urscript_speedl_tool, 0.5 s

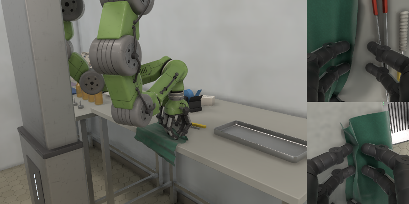R 77 428 1033, 0 100 0, -92 0 -39, 10, tips 19 -14 145, 18 13 145, -18 13 145, -18 -12 145. L 57 425 1157, 4 100 4, 79 -5 61, 23, tips 18 20 147, 18 -19 147, -18 -20 147, -18 20 147. Base. Camera 1321, -1 27 96, 100 4 0

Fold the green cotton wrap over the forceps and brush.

speedl(in_tool([0.000, -0.024, 0.000, 0.00, 0.00, 0.00]), a=5) # right
rq_move(104) # right
set_thumb([0.000, -0.063, 0.000]) # right
set_index([0.000, 0.065, 0.001]) # right
set_middle([0.000, 0.063, -0.001]) # right
set_ring([0.000, -0.065, -0.001]) # right
speedl(in_tool([0.000, 0.000, 0.000, 0.00, 0.00, 0.00]), a=5) # left
rq_move(204) # left
set_thumb([0.000, 0.000, 0.000]) # left
set_index([0.000, -0.002, 0.002]) # left
set_middle([0.000, 0.000, 0.000]) # left
set_ring([0.000, 0.000, 0.000]) # left
set_base([0.000, 0.000, 0.000])
